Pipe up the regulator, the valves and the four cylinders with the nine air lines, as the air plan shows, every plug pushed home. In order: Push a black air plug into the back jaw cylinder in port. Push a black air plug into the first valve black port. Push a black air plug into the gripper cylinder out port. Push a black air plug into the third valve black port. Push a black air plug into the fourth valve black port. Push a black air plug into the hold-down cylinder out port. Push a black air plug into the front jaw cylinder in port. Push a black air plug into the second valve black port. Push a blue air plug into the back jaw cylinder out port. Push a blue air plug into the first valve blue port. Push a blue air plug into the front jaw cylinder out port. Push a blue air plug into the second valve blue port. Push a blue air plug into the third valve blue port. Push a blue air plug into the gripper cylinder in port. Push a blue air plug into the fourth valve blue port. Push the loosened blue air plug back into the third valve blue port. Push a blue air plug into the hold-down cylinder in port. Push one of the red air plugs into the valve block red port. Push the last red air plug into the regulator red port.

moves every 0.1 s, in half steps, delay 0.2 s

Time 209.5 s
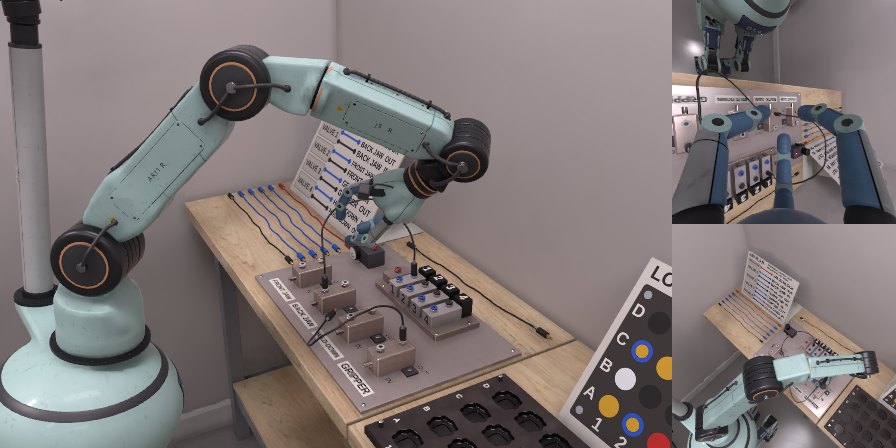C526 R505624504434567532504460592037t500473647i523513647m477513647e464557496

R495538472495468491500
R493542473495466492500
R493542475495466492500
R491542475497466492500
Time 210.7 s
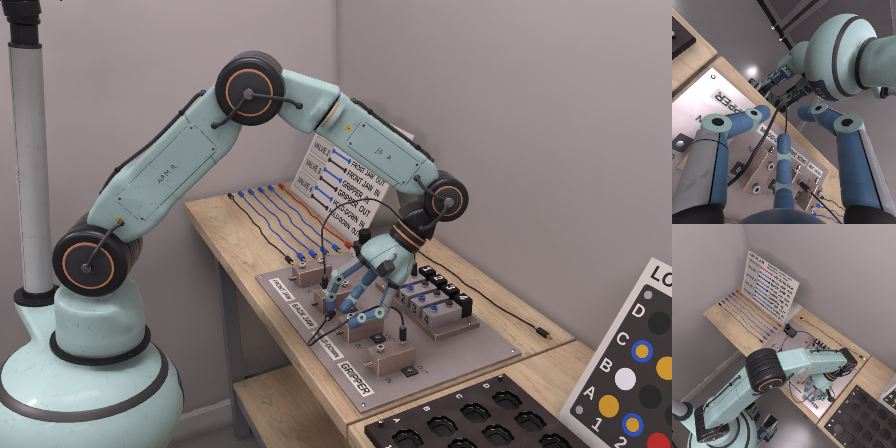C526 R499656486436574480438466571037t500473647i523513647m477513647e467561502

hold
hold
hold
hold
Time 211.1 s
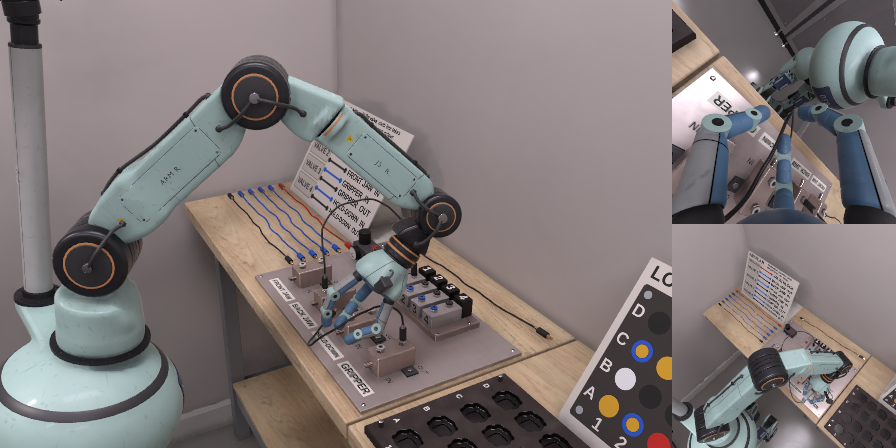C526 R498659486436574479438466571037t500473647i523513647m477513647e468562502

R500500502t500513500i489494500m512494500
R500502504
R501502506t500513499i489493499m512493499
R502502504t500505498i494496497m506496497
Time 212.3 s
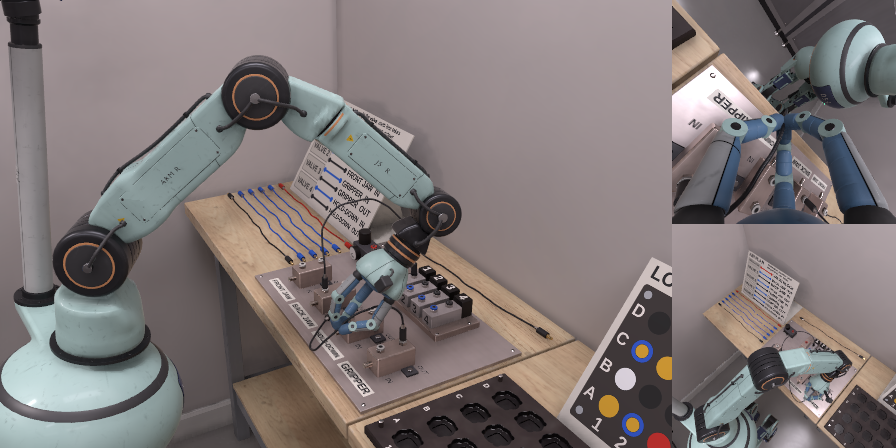C526 R499660487436574479438467571000t500492644i506503643m497502642e468562502

Rt500508496i489494493m509495494
Rt500507496i490495494m508495495
Rt500496502i504503503m493504504
hold
hold
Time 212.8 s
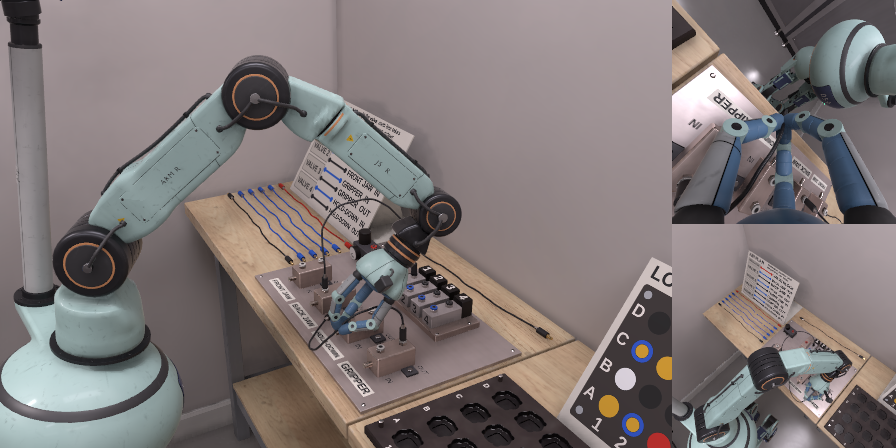C526 R499660487436574479438467571000t500492645i507504644m496502643e468562502

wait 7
Ri499499500
hold
hold
hold
hold
hold
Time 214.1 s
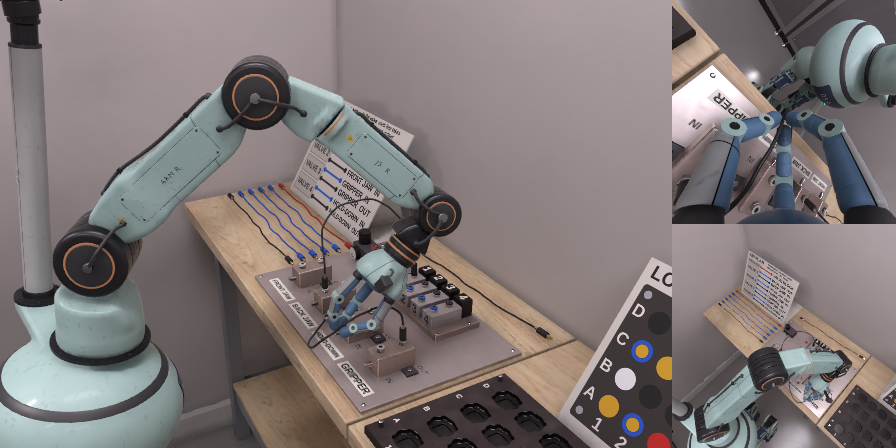C526 R499660487436574479438467571005t500490647i509506647m491505646e468562502

hold
hold
hold
Rt500502500m501499500
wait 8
R496500500500504502500
R490500501500508504500
R486498502499512506500
R482496502499514508500
R480496502499514510500
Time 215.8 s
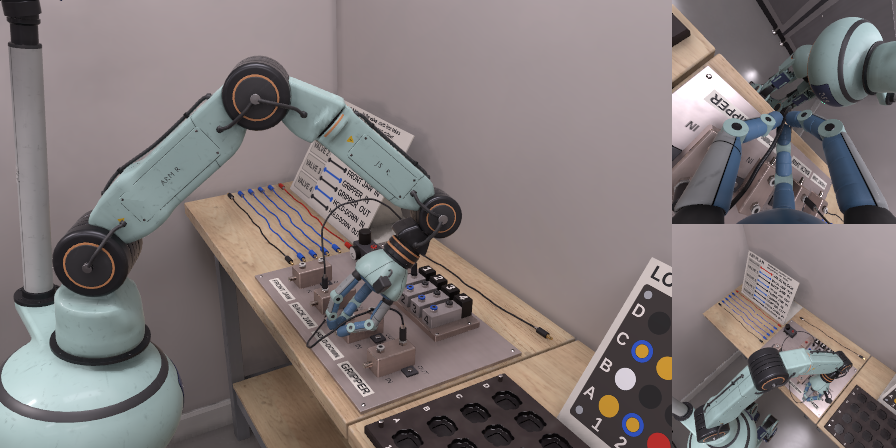C526 R497659487434573481441465573005t500490647i509506647m491505646e468562502

R480498504499514510500
R481498506499516510500
R479498508499516508500
R479498510497516508500
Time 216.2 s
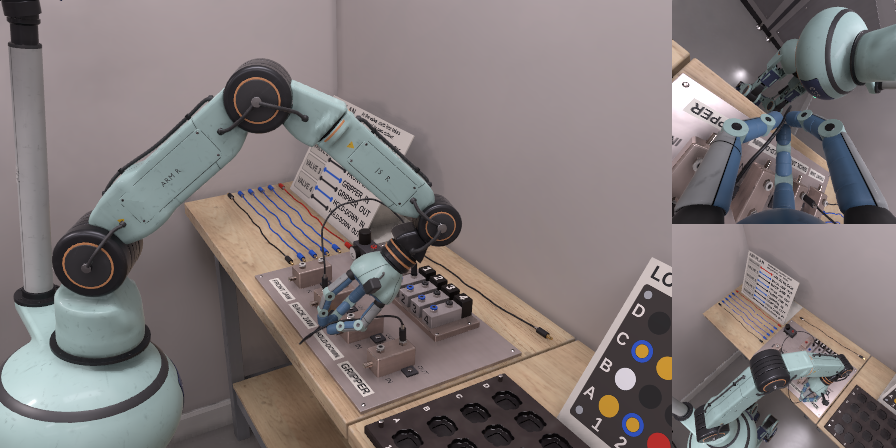C526 R493659488427568488452463579005t500490647i509506647m491505646e469563500

R479498510497516510500
R479498512499516510500
R479498512501514508500
R485498508501508506500
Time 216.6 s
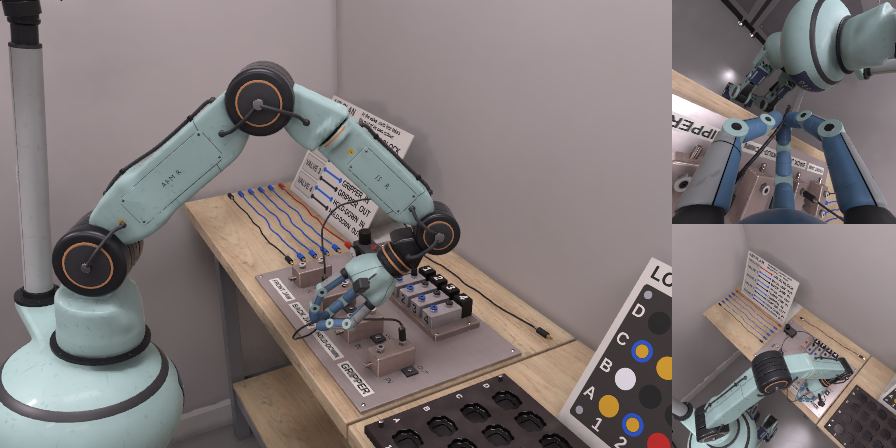C526 R489658491422563496464461585004t500489647i508505646m491505646e470564499

hold
hold
hold
R492502505500504502500
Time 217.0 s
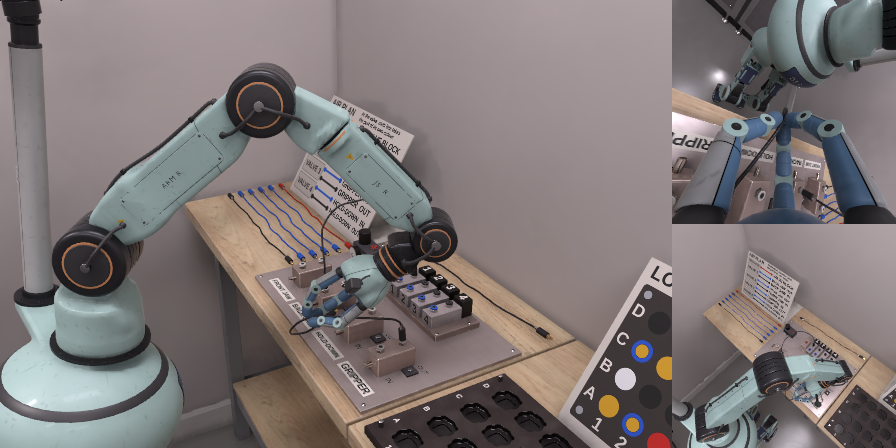C526 R487658492420560500470460587004t500489647i508505646m491505646e470564499

R489502511501508506500
R486502516501510508500
R482502518501512510500
R478502521501514512500
R478502523501514512500
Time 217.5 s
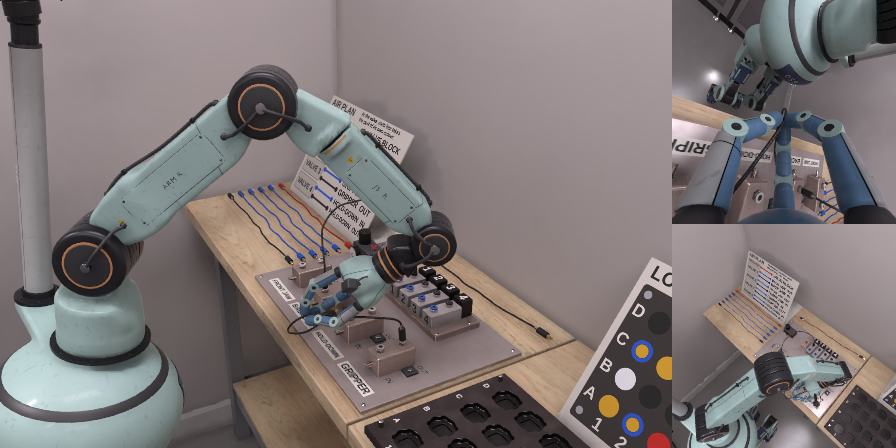C526 R484658495417555506479458588004t500490647i508505646m491505646e471565499

R480502522501514512500
R482502522501514512500
R482500522501514510500
R481500524501514510500
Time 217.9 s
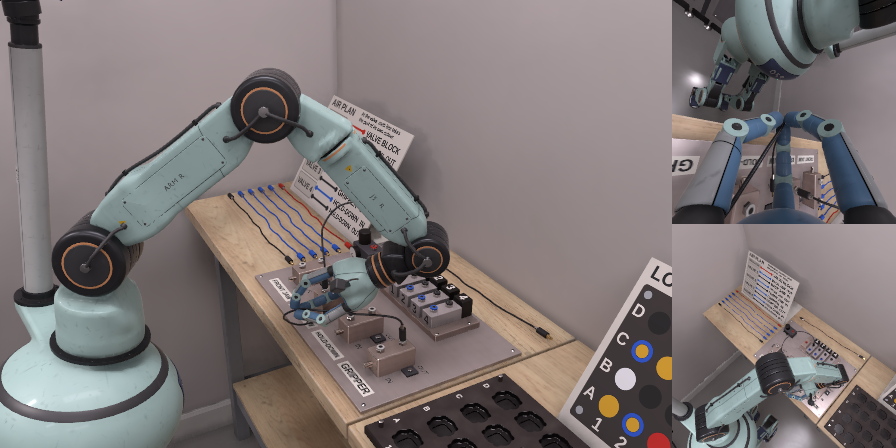C526 R480658500414549514490456589004t500490647i508505646m491504646e472567498

R481500526503514508500
R481500526503514508500
R481498526503512506500
R481500528502512504500
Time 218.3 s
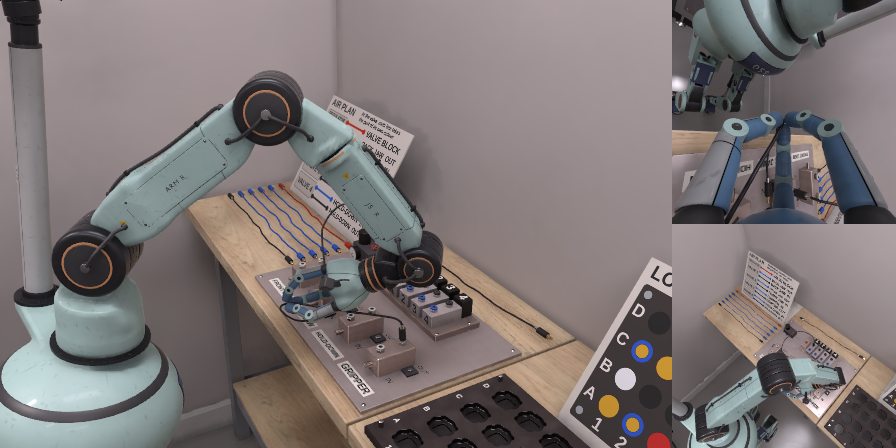C526 R476658506413542525503455589004t500490647i508505646m490504646e473567498

R483500528500512504500
R485498528500512504500
R485498528502512504500
R487498528502512504500
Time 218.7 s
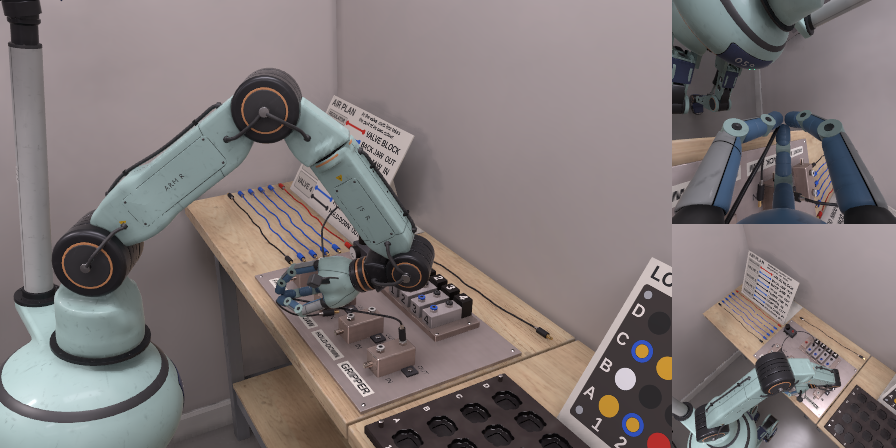C526 R473658511414539532512454588004t500490646i508505646m490504646e472566499

R487498530502512504500
R487498530500512504500
R490498521500510502500
R496498515502508502500
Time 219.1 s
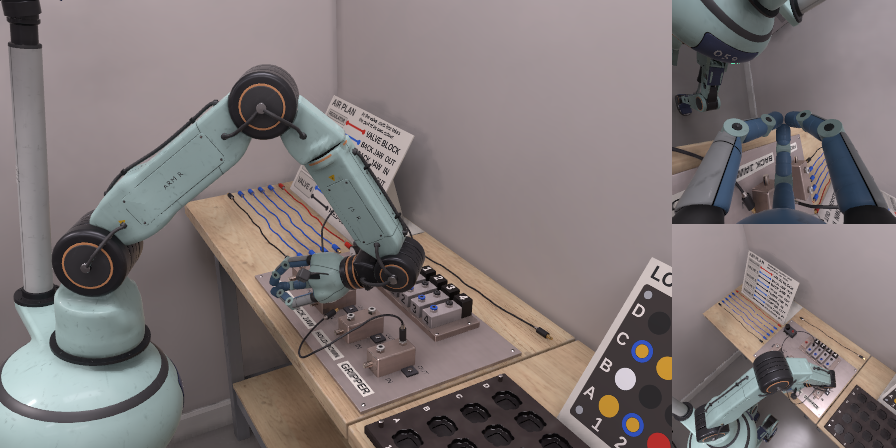C526 R470657518416536540520454586004t500490646i508505646m491504646e471564500

R499498506
hold
hold
hold
